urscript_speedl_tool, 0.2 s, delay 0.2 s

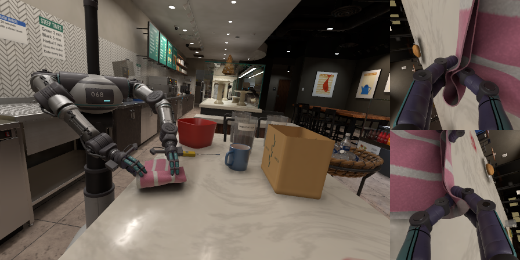R -134 246 472, 88 30 -38, 10 -88 -45, 0, tips 0 -5 97, 8 1 98, -8 2 98. L -42 248 494, 25 47 -85, -10 88 46, 0, tips 0 4 98, 8 -3 98, -8 -3 98. Camera 1176, 2 22 97, 100 -8 0

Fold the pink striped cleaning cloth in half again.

speedl(in_tool([-0.003, 0.014, -0.001, 0.00, 0.00, 0.00]), a=5) # right
rq_move(255) # right
set_thumb([0.000, -0.080, 0.040]) # right
set_index([0.000, 0.070, 0.030]) # right
set_middle([0.000, 0.070, 0.030]) # right
speedl(in_tool([-0.002, -0.008, 0.002, 0.00, 0.00, 0.00]), a=5) # left
rq_move(255) # left
set_thumb([0.000, 0.080, 0.035]) # left
set_index([0.000, -0.070, 0.025]) # left
set_middle([0.000, -0.065, 0.025]) # left
